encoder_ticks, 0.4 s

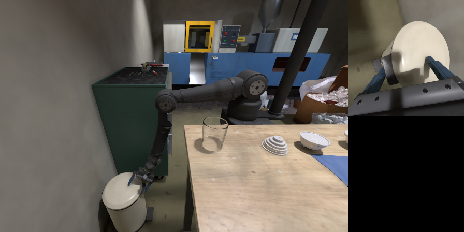R joints -2 105 59 133 26 -45, 628 97 371, 52 35 -78, 83 1 56, 110. Camera 400 644 1196, -1 -88 -48, -100 1 0
2022,3246,2720,3564,2349,1540,110

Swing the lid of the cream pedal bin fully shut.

2021,3234,2753,3603,2363,1503,110
